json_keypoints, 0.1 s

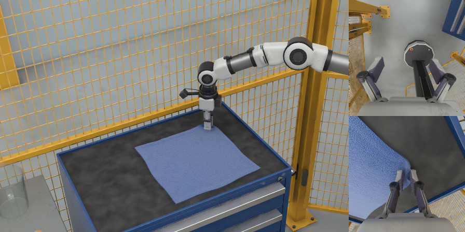R 591 -670 978, 0 0 -100, -67 -74 0, 15. L 563 247 1147, 0 0 -100, 0 -100 0, 96. Camera 1354 716 2148, -34 -74 -58, -90 44 -4
{"right": {"points": [590.9, -669.9, 1098.2, 602.3, -657.0, 978.2, 579.1, -682.8, 978.2]}, "left": {"points": [563.3, 247.3, 1266.8, 563.1, 189.4, 1146.8, 563.1, 305.4, 1146.8]}}

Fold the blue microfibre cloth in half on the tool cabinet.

{"right": {"points": [594.7, -665.5, 1095.6, 603.5, -655.1, 975.6, 585.1, -675.7, 975.7]}, "left": {"points": [563.5, 247.2, 1266.8, 563.4, 189.2, 1146.8, 563.4, 305.2, 1146.8]}}
